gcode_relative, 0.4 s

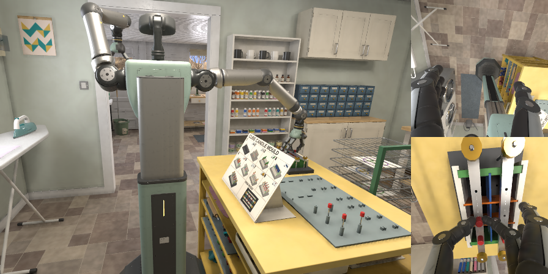R 98 -864 946, 1 2 -100, 2 100 2, 8, tips 0 -15 144, 23 78 145, 0 11 146, -23 82 144. L 503 222 1436, 0 0 -100, 0 -100 0, 126, tips 0 76 145, 23 -74 147, 0 -74 147, -23 -74 147. Base. Camera -1227 66 1432, 94 -23 -26, -24 -97 3

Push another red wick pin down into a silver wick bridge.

T1 G91 G1 X-0.8 Y-0.3 Z-5.3 A0.0 B0.0 C0.0 S0.0
T1 M100 (thumb) 0.0 -6.7 3.0
T1 M100 (middle) 0.0 12.0 6.0
